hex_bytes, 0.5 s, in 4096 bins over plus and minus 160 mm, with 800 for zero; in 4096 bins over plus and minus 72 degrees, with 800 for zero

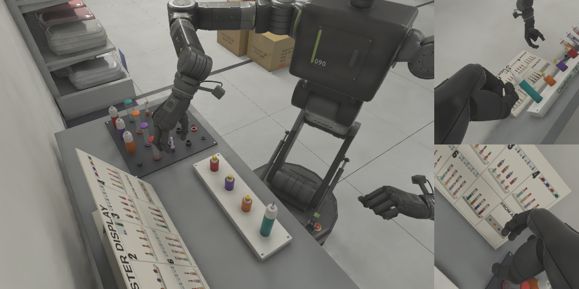R -109 552 543, 0 100 0, -67 0 -74, 48, tips 15 15 124, 24 78 125, 6 78 125, -10 40 66, -21 39 59. L 386 623 371, -79 61 -10, 62 77 -15, 0, tips 35 -65 102, 21 -42 64, 6 -40 64, -10 -38 59, -22 -37 55. Base. Camera 741, 1 72 70, 100 -2 0

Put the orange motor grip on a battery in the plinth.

1FB8918CA80380168E7F98008008008008008008008008008008008008008008008067FB7FF800800800FFF800800800800800800800800800800800800800800800800800800
